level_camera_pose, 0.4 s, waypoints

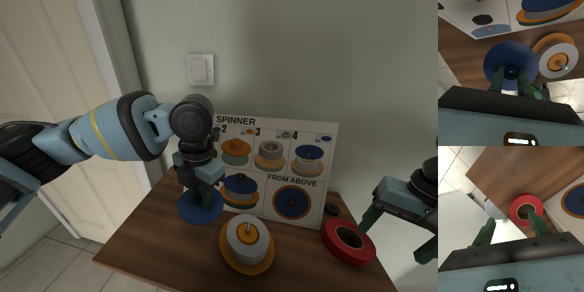R 338 303 157, 0 100 0, -76 0 65, 69. L -46 292 249, -1 100 0, 80 1 -60, 27. Base. Head 13 30. Camera 415, 0 50 87, 100 0 0
R584576289500600500424500565069 L489573312499600500580501440027 B500500500 E500500

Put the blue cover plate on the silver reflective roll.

R585577295496600497443500582064 L511570302500600500580500440020
